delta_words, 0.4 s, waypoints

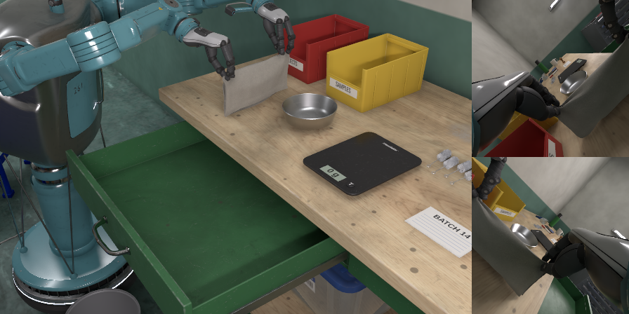R -41 572 1267, 35 90 -25, 74 -43 -53, 1, tips 15 36 124, 21 52 126, 4 51 126. L 110 571 1409, 24 90 -35, -51 43 75, 0, tips 15 -35 125, 22 -48 125, 4 -51 125. Camera 846, -2 55 84, 100 4 0

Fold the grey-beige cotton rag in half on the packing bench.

R left 41 down 45 away 42 tipnear 1 tipright 1 close 1t502517494i499487495m501494497 L left 42 down 45 away 43 tipnear 1 tipright 1t502479493i498510496m501506497
